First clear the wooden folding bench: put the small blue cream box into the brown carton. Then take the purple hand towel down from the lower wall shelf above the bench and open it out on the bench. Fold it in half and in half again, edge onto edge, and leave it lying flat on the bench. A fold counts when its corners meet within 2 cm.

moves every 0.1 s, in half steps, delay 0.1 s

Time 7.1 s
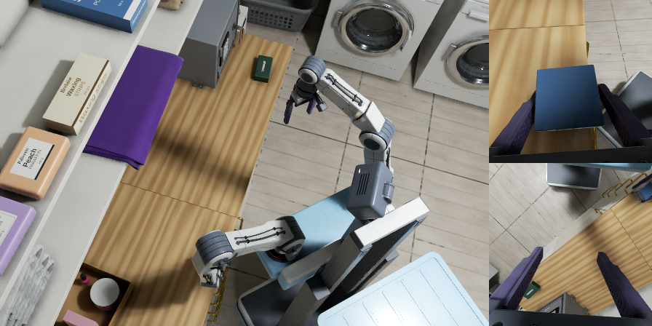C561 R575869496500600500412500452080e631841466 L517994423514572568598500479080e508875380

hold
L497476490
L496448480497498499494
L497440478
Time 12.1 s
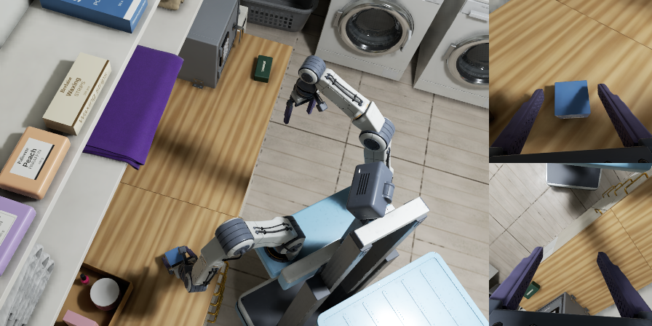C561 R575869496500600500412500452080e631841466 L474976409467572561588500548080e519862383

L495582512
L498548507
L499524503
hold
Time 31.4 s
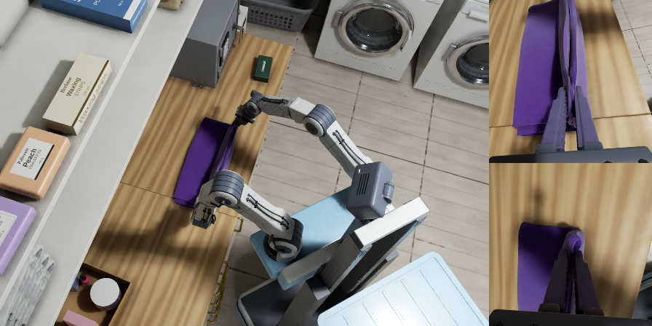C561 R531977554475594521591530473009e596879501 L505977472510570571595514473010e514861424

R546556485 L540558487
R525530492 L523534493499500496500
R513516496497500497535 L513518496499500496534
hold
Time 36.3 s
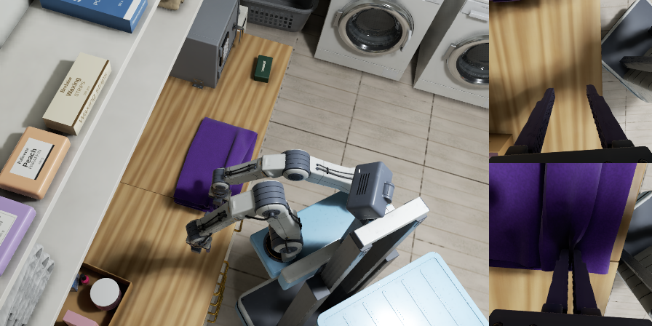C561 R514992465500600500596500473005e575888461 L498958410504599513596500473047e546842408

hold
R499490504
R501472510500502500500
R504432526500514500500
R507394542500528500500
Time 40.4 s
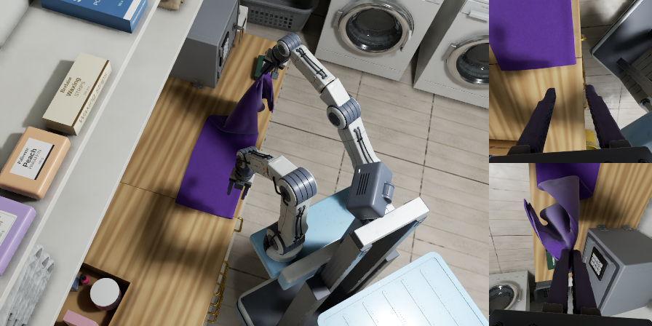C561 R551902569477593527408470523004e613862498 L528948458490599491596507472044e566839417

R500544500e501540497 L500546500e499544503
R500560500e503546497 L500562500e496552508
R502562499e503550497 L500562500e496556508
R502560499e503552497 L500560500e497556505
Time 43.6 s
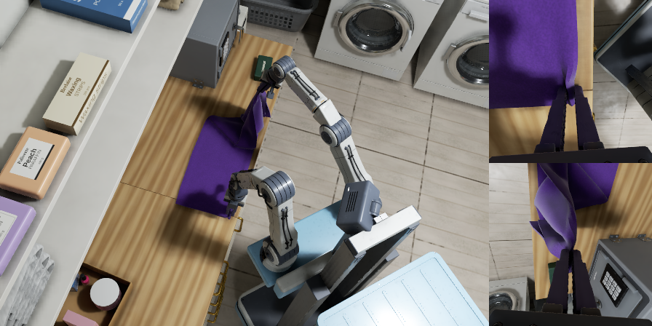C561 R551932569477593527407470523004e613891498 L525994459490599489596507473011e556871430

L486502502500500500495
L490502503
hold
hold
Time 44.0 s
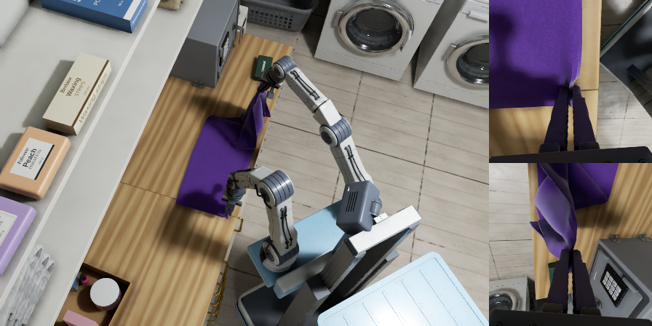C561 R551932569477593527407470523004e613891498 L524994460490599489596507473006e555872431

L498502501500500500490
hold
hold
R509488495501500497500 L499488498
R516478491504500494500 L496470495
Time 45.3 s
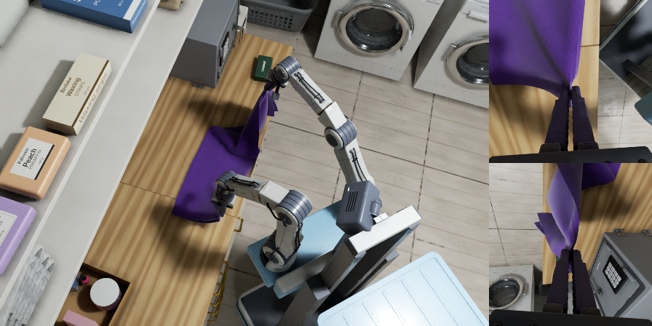C561 R558922565484593534405476521004e616885492 L513965445495600496596503473004e571868410

R520472491506500492500 L468390407506500492500
R521474493506500492500 L473396404504500494500
R516478497 L480406399
R511486503503500495500 L487416399
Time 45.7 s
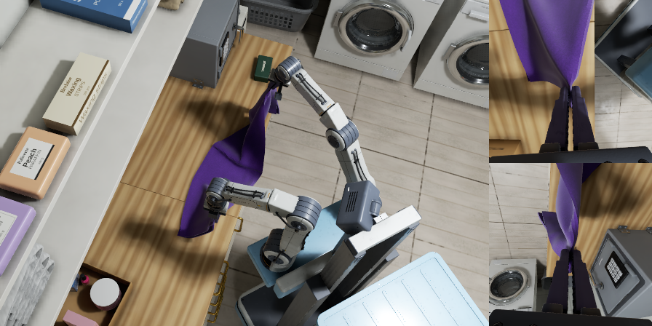C561 R561918564488592537404479520004e617884490 L508948430499600500596501473004e578868408

R508492506 L492424396
R506496511 L496430394
R506496511 L499434391
R506496511 L503438390
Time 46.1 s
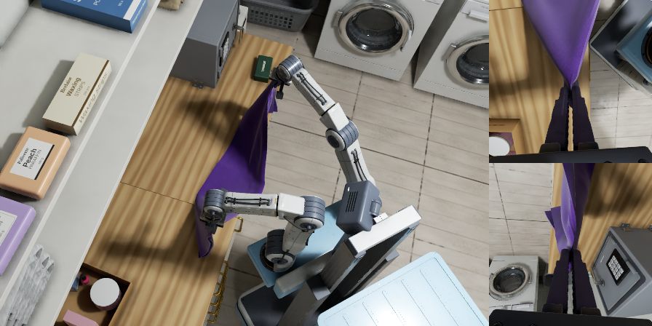C561 R562916564489592538404481520004e616885491 L507937416499600500596501473004e580869410

R506498511 L504440389
R504498511 L506442389
R504498511 L506442387
R504498511 L506442387499500498500
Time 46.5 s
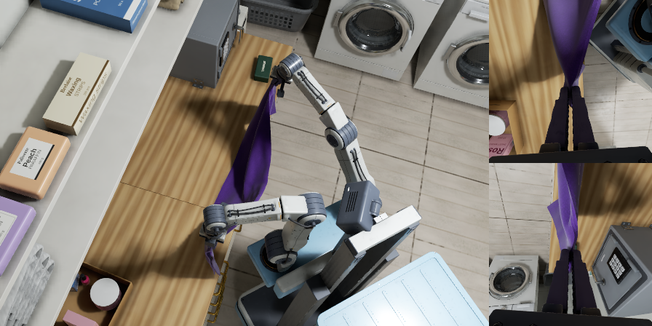C561 R563916566489592538404481520004e616886493 L507928399499600500596501473004e580869413

R504498511 L506442387
R504498511 L506444393
L504460421
hold
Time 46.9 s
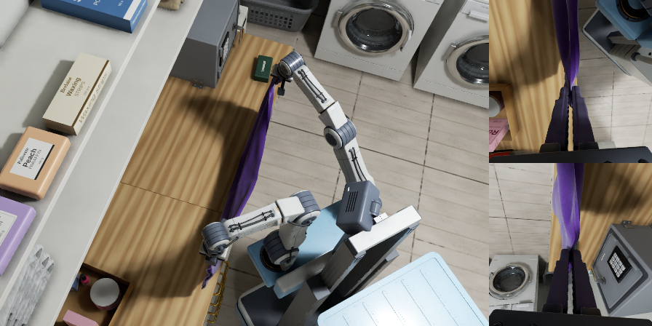C561 R564916568489592537404481520004e615887495 L508918380499600501596501473004e572868412

hold
hold
hold
hold
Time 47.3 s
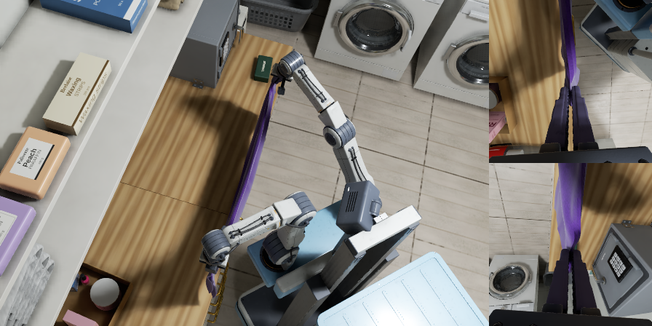C561 R564916568489592537404481520004e615888495 L509916376500600500596500473004e571868411

hold
hold
hold
hold
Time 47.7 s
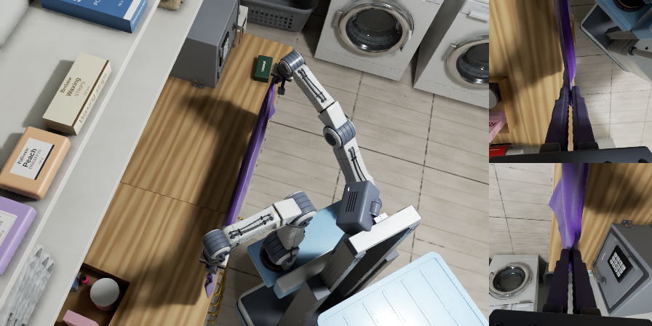C561 R564916568489592538404481520004e615888495 L509916376500600500596500473004e571868411

hold
hold
hold
hold
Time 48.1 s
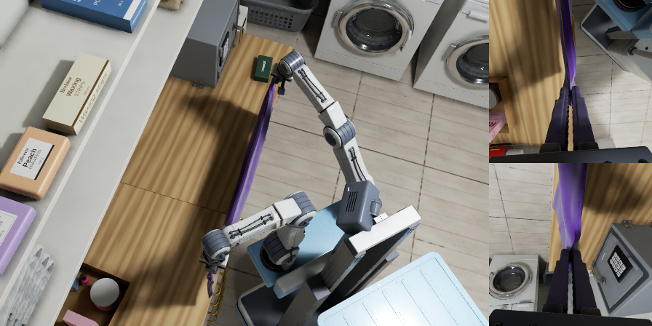C561 R564916568489592538404481520004e615888495 L509916376500600500596500473004e571868411

hold
hold
hold
hold
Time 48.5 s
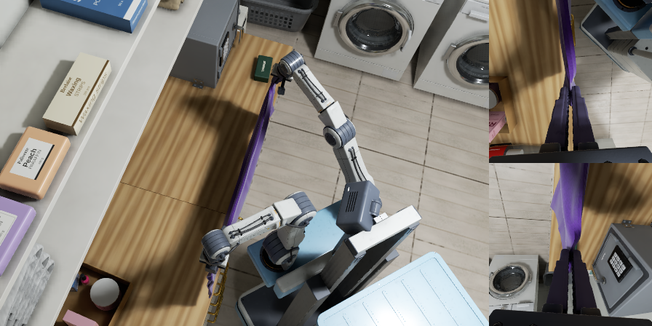C561 R564916568489592538404481520004e615888495 L509916376500600500596500473004e571868411

hold
hold
hold
hold
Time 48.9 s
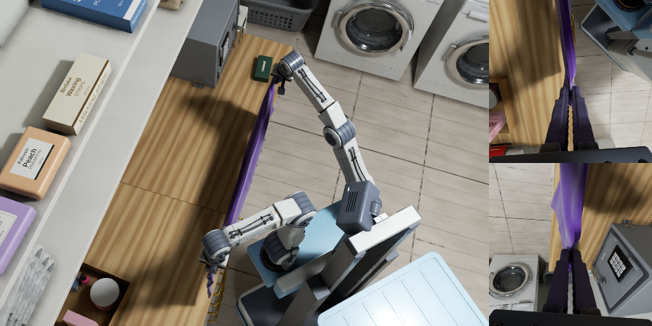C561 R564916568489592538404481520004e615888495 L509916376500600500596500473004e571868411

hold
hold
hold
hold
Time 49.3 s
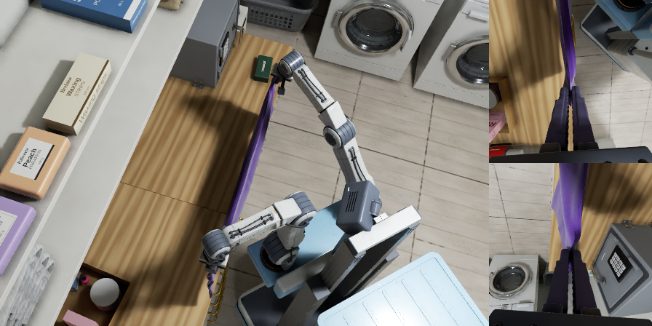C561 R564916568489592538404481520004e615888495 L509916376500600500596500473004e571868411

hold
hold
hold
hold
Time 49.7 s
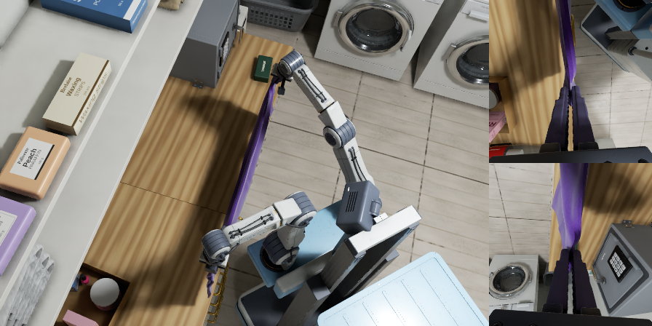C561 R564916568489592538404481520004e615888495 L509916376500600500596500473004e571868411

hold
hold
hold
hold
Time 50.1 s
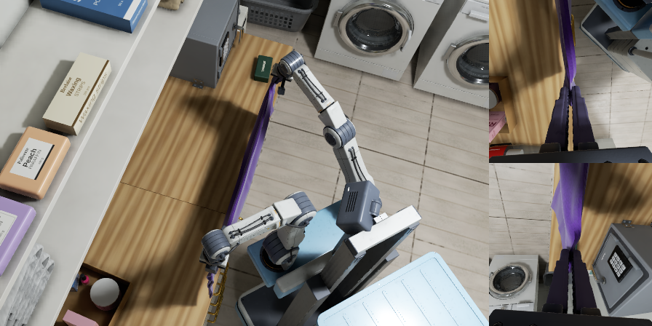C561 R564916568489592538404481520004e615888495 L509916376500600500596500473004e571868411

hold
hold
R500540500 L499538498
R496580501502500499500 L494578500
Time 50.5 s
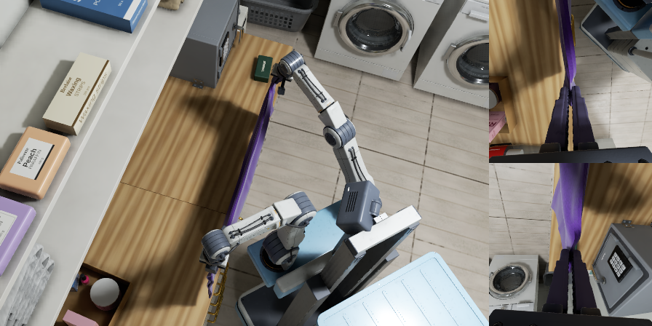C561 R564916568489592538404481520004e615887494 L509916376500600500596500473004e571868411

R479608507506496500500 L478608505
R457614512513492500500 L458614513
R437606518519488500500 L435608519
R419598522523486501500 L419598524
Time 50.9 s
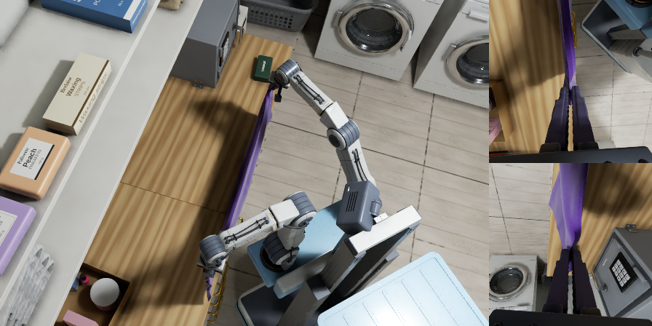C561 R560932570489591541404480518004e616885491 L505932377500600500596500473004e569868410

R409592525525484500500 L410592527
R404590527525484500500 L406588528
R405588526525484500500 L406590528
R407590525523484499500 L406590528
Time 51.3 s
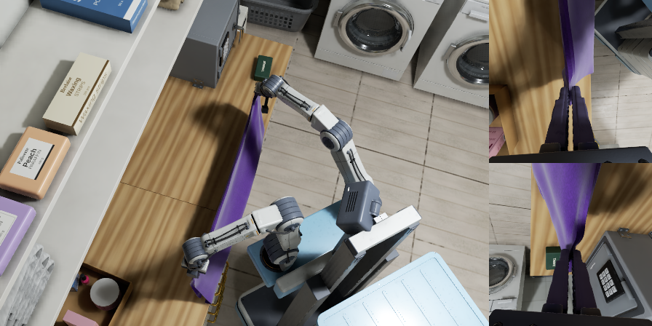C561 R546946574485585551403479507004e609890492 L491947381500600500596500473004e556869406

R409592525523484499500 L410594527
R412596526523486501500 L414598526
R413598524521486502500 L415600523
R417600524521486502500 L417602522
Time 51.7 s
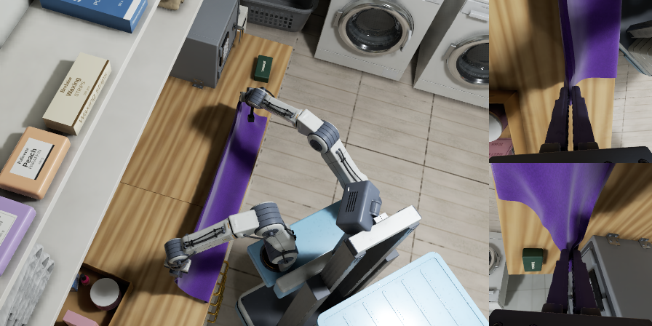C561 R532961578482578560402479497004e599900495 L477962385500600500596500473004e541874403

R417600522519486500500 L419602524
R419602524519486500500 L419604524
R419598524519488500500 L419604524
R421592521519488500500 L423600523
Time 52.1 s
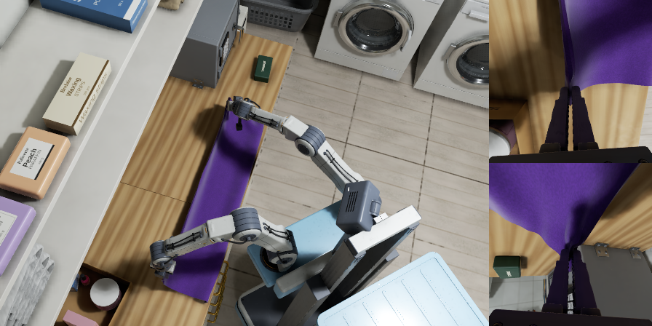C561 R521975581478573565403480489004e592911498 L465976388500600500596500473004e529879402

R438574518 L438580518
R457552512 L458554513
R475528508504496501500 L475530508
R487514504503498501531 L489514504500500500532
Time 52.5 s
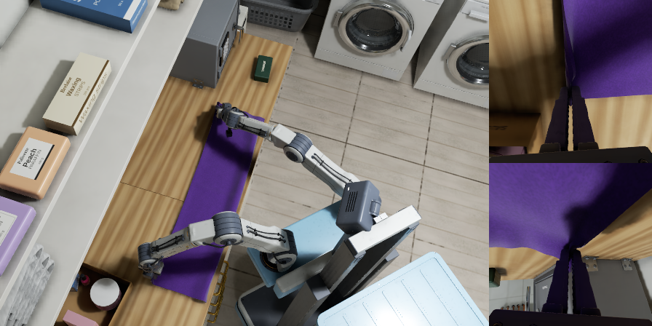C561 R510988584475568569403481483004e585927500 L455989391500600500596500473004e517888402

L494506502
hold
hold
R501494496 L502494499
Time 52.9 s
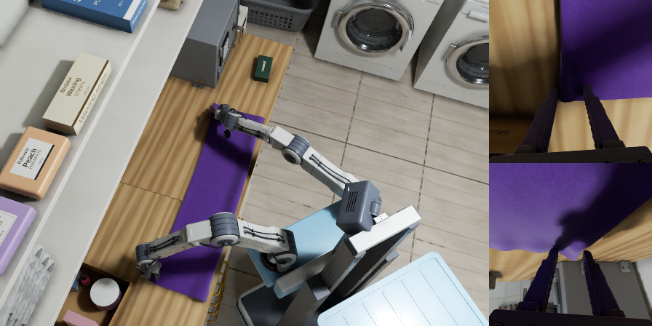C561 R508990584474567570404481482035e584930500 L453991392500600500596500473036e515889402

R510464478 L510462497
R522434457497500499500 L521430493
R544428452487506498500 L548422485
R567444460475512495500 L575436478
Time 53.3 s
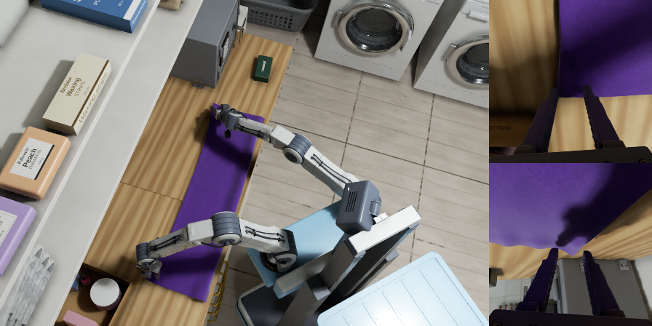C561 R510984581474567569404481482035e587920497 L455985391500600500596500473036e520885402

R592470473460520492500 L600460470
R612486481448524489500 L615476465
R624494481442528489500 L623486463
R628496480438528489500 L627492464
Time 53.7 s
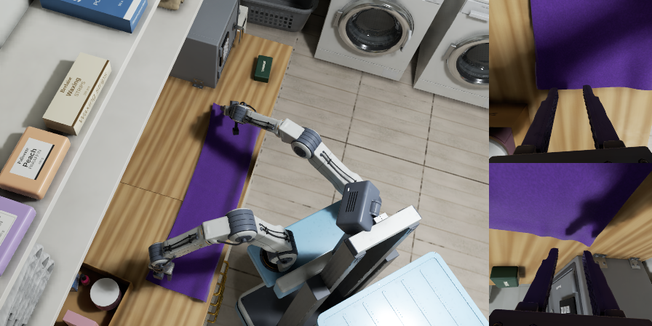C561 R524979577483581557402482496035e593910499 L470978387500600500596500473036e534877402

R632496479436528489500 L627494464
R632494479436528489500 L627496464
R632492479436528489500 L626496462
R625492479440526490500 L621496463
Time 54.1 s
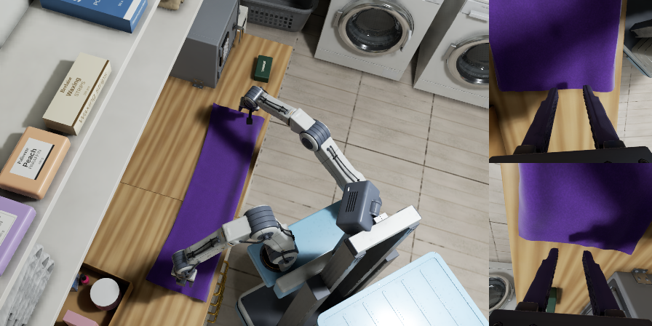C561 R545978574495596528402490516035e601909506 L490977381500600500596500473036e548871402

R594494485455520491500 L588496474
L552498485
R522498495
hold
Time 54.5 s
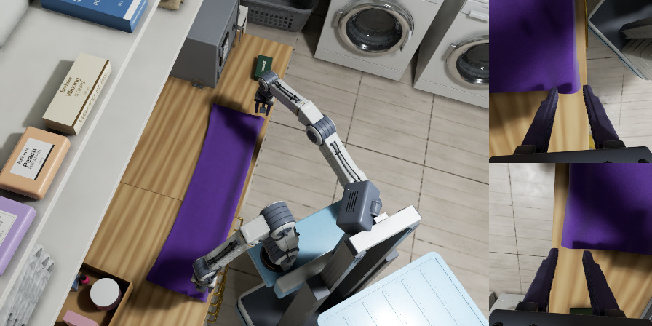C561 R559977572501600506404499527035e605911511 L503977377500600500596500473036e556869404

hold
hold
R509532495502500506504 L516532491502500506507
R520564489504500513500 L531564484502500514500
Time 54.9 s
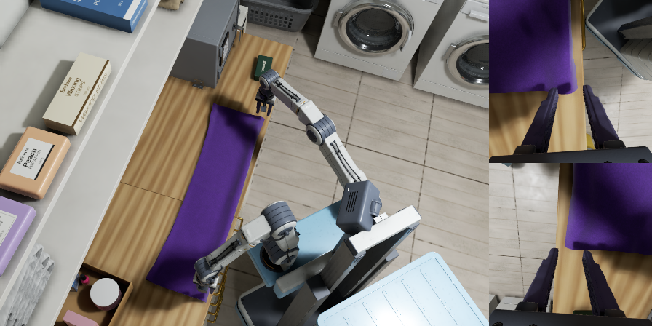C561 R559977571501600505404500528037e605911511 L503977377500600500596500473037e556869403

R523580486504500513500 L536578482502500514500
R517572488 L527572485501500510500
R508560493 L514560491
R503552497501500502500 L505554496
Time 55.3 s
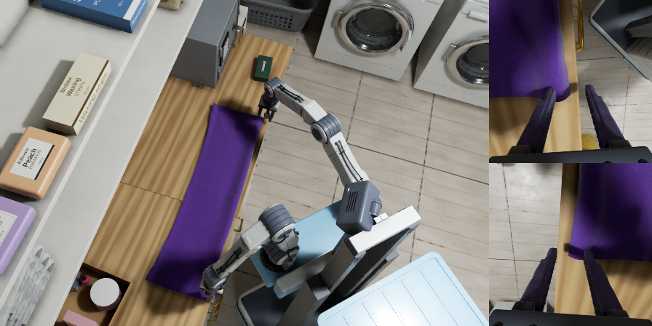C561 R562988570495600507404494528039e608905510 L508988374494600501596507473043e553871400

R502540499 L502542499
R502528499 L500528500
hold
R502508499
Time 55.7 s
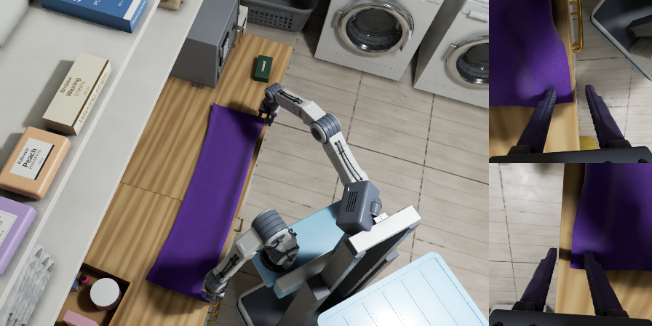C561 R562994570495600507404493528039e608906510 L508995374493600501596507473043e549872397

hold
hold
R498506501499500498492 L496502501500500500491
R494504502499500498484 L492502502500500500482
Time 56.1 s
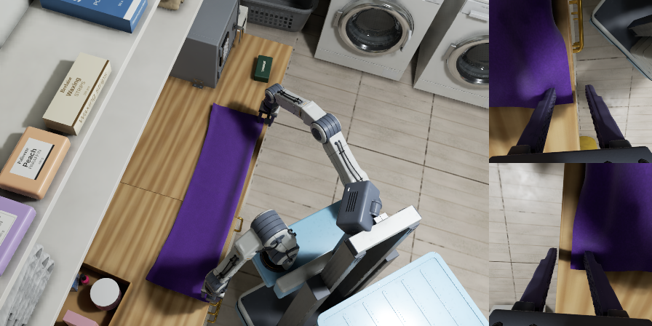C561 R562994570494600507404492528038e608906510 L508995374493600501596507473043e549872397

R490506501 L489502504
R488504502499500498492 L489500504499500498490
R486504502 L487500504499500498490
R488506502500500500492 L487500504499500498492
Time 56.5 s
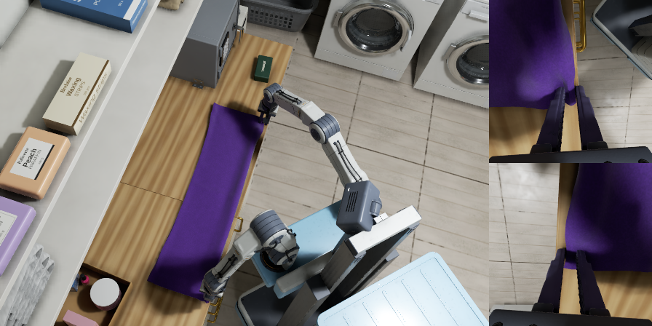C561 R561994570495600507404493528016e607907511 L507995374493600501596507473016e548872397

R487506504 L485502505500500500492
R489506504 L487502504500500500503
R490506503
hold
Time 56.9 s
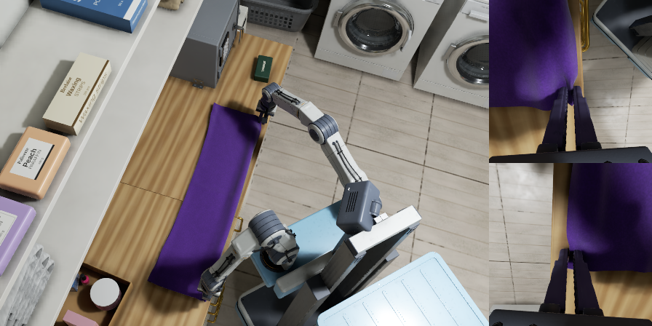C561 R559994571494600507404493528008e606909511 L505995375493600501596507473008e547872397

hold
L498502501500500500495
L496502501
R497506499
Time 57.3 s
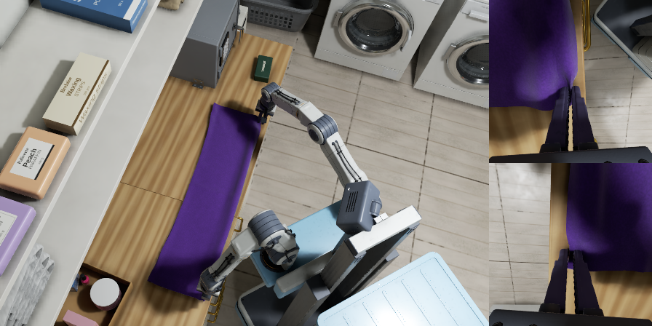C561 R559994571494600507404492528008e606909511 L504995375493600501596507473004e547872397

hold
hold
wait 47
R498500501 L498498501
R496488501 L496486501
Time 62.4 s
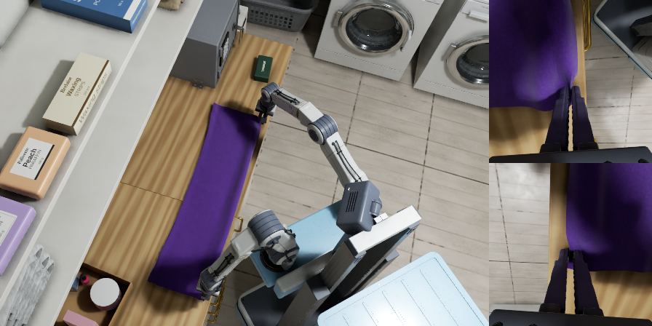C561 R558994571494600508404492528008e606910511 L504995375493600501596507473004e547872397

R485450505 L485448505
R477414505500500500495 L477412507
R477416505 L479416507
R486446502 L487446504
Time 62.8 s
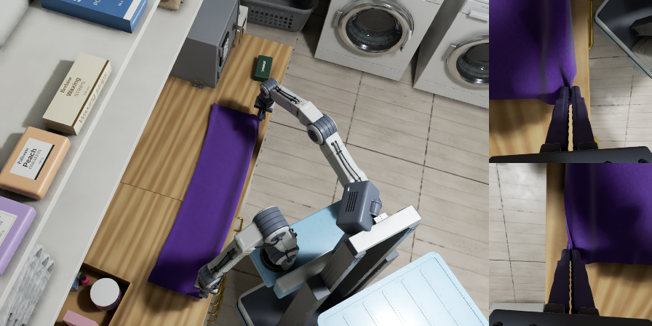C561 R556984571494600507404492528002e605910511 L501985376493600501596507473004e553870401

L494478502502500499500
hold
hold
hold
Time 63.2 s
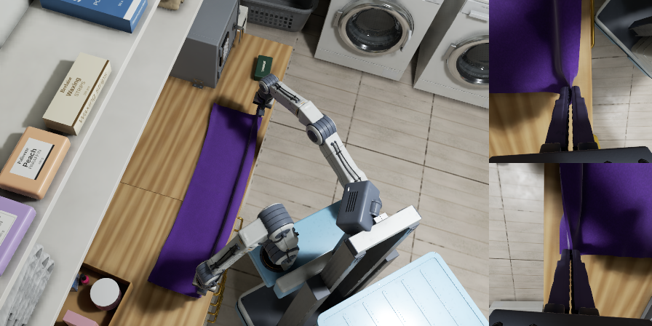C561 R555982572494600507404493528002e605910511 L501982376493600501596507473004e554870402

hold
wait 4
R486464502509494508500 L481458506498500501500
R472426503520488517500 L460416513496502501500
R454396506529484524500 L437382518
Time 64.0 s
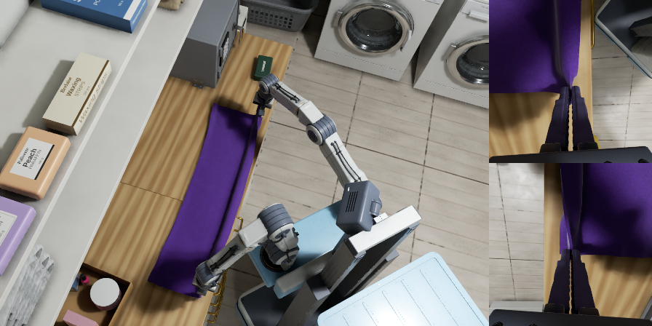C561 R554980572493599509404491526002e606907509 L499979377493600501596507473004e555870403

R444390508534482527500 L422376525495502504500
R429398514534480529500 L407384530491504505500
R417402516537480530500 L395394534487506506500
R406412522537480530500 L383406535483508507500
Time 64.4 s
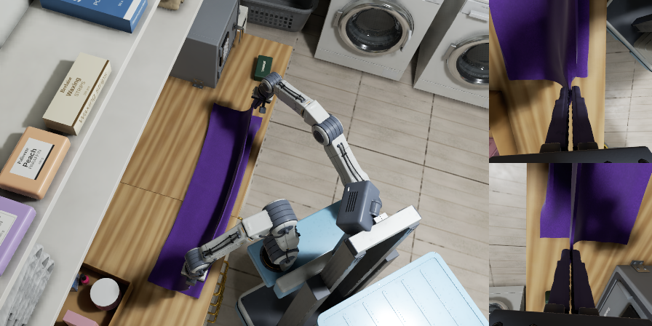C561 R545963573477594525405473513002e608898502 L487960380492600497595507471004e556869406

R397420525538480532500 L376416538480510511500
R389438527538480532500 L370426540478510511500
R387458528535480531500 L372438541480510511500
R418478520526486521500 L407458530486508509500
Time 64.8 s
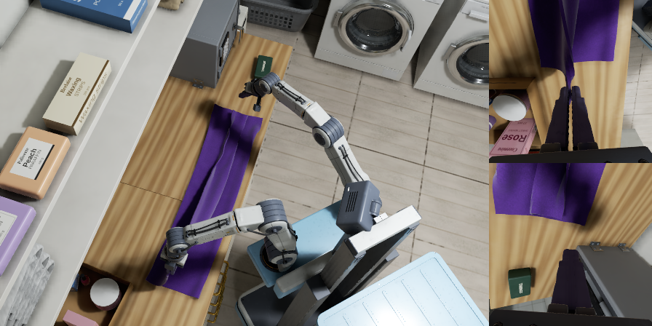C561 R531952576461584538409458498000e607897500 L470948385488599489594508466004e549871406

R453490511 L445478518
R482496504 L479490507497502503500
hold
hold
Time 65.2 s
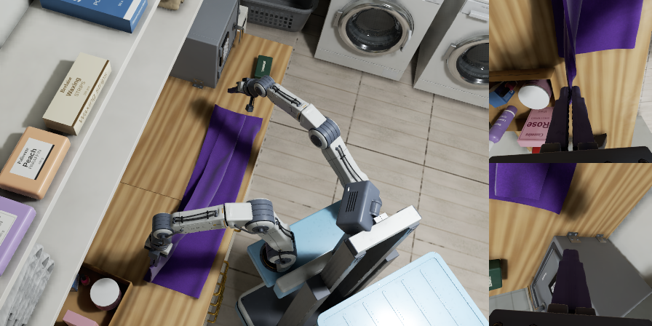C561 R521949579451576544414451488000e605899500 L459943389484597483592509463004e541873408

hold
hold
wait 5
R522512495493506492508 L456494512493504504500
R544524492486512481513 L410492527485508507500
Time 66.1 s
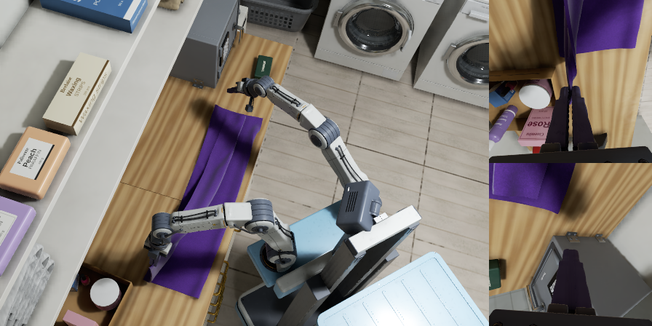C561 R521950579452576544413451489003e604899500 L457943389483597483592509462004e541873408

R563536488479516475500 L374508538478510509500
R570540488478518471507 L364532541476512510500
R574540487478520469500 L368556540475512512500
R574540487478520469507 L372574539475512512500
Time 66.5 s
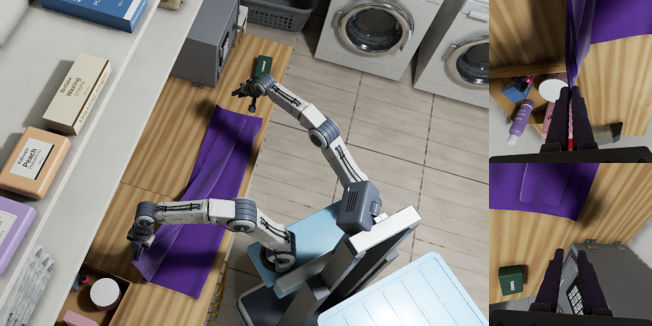C561 R531955577467586538407463501020e604900501 L438946395478594472590508456004e524882412

R573540485476520470500 L376586538475512512500
R575540484476520470506 L379592537476512512500
R572538483476520470500 L387598534480512511500
R572538483476520470507 L397602533482510510500
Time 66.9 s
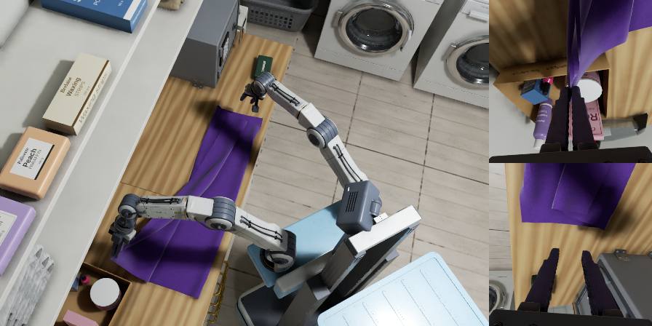C561 R543962575485594529403480515033e603903504 L418960401472588462586506450004e509895417

R572536483478518469500 L410608529486508509500
R570536484478518471500 L421614528490506507500
R553526487483514478500 L430618523491506505500
L437618520493506504500
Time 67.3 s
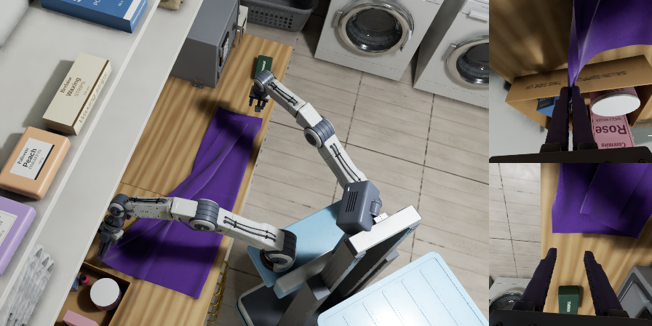C561 R553967572502598519404497526040e602909507 L405978405467584457585506447004e498912422

L452594515
R504500499499500498500 L469566508
L482536504
L490518503500500500536
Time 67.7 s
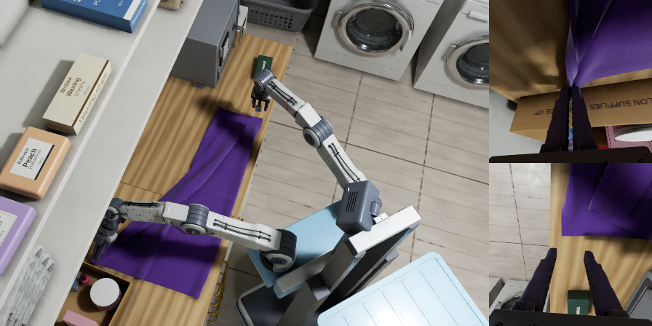C561 R555968572505598517404500528040e602910508 L399990407466583456584506445004e492925423

L494508502
hold
R500500500
L503496501
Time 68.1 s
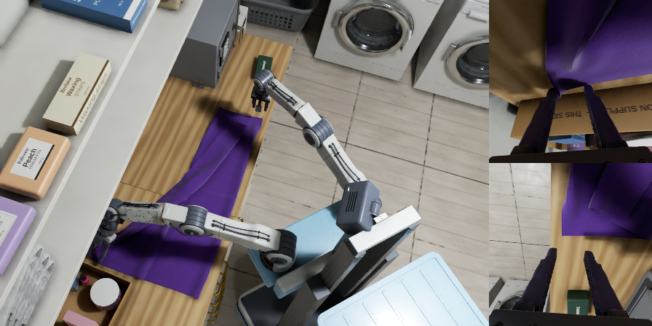C561 R555968572505598517404500527040e602910508 L398991407466583456584506445040e492927424

L510476512
L521452525
L528432535
L531428538
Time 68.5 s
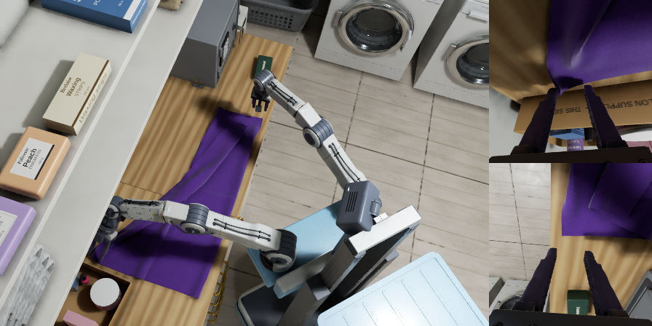C561 R555968572505598517404500527040e602910508 L400986410466583456584506446040e494922425

L524446530
hold
L506488506500500500500
hold
